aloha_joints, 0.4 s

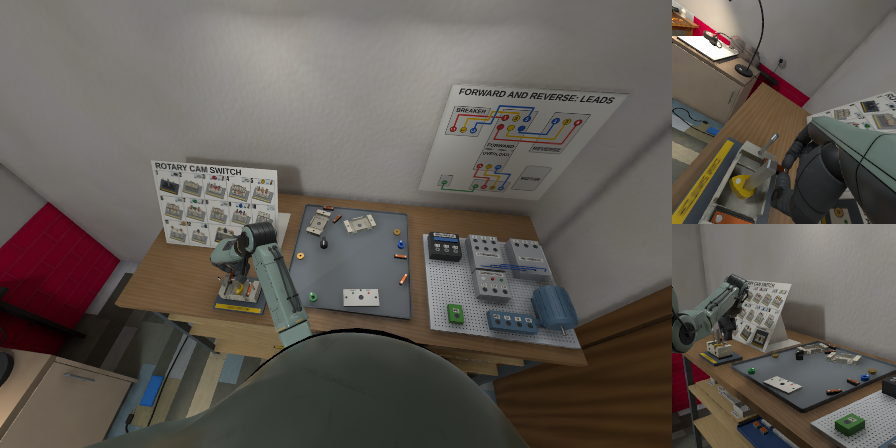R joints -38 14 96 28 -82 -44, 443 417 44, 0 3 -100, 9 100 3, 0, tips 23 43 129, 24 69 131, 8 52 81, -13 49 72. Torso joints 725. Base. Camera 103 16 833, 60 13 -79, 21 -98 0
[-0.657, 0.240, 1.676, 0.483, -1.432, -0.770, 0.00, 0.023, 0.043, 0.129, 0.024, 0.069, 0.131, 0.008, 0.052, 0.081, -0.013, 0.049, 0.072, 0.725, 0.000, 0.000, 0.000]

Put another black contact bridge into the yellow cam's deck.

[-0.709, 0.210, 1.728, 0.362, -1.395, -0.753, 0.00, 0.024, 0.045, 0.128, 0.025, 0.066, 0.129, 0.008, 0.053, 0.081, -0.014, 0.050, 0.072, 0.725, 0.000, 0.000, 0.000]
